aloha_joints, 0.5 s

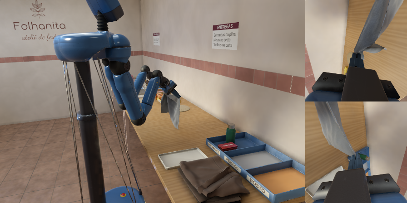R joints -34 14 132 -25 -106 -70, 509 -33 325, 69 -2 -73, 73 -2 69, 2. L joints 13 8 139 10 -105 -98, 517 276 324, 69 -1 -73, -73 2 -69, 2. Torso joints 727. Base. Camera -116 -1397 720, 29 92 -28, 95 -31 -4
[0.219, 0.146, 2.431, 0.166, -1.831, -1.704, 0.02, -0.594, 0.239, 2.296, -0.429, -1.855, -1.218, 0.02, 0.727, 0.000, 0.000, 0.000]

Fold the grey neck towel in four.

[0.252, 0.180, 2.408, 0.186, -1.873, -1.722, 0.00, -0.582, 0.261, 2.282, -0.408, -1.880, -1.220, 0.00, 0.727, 0.000, 0.000, 0.000]
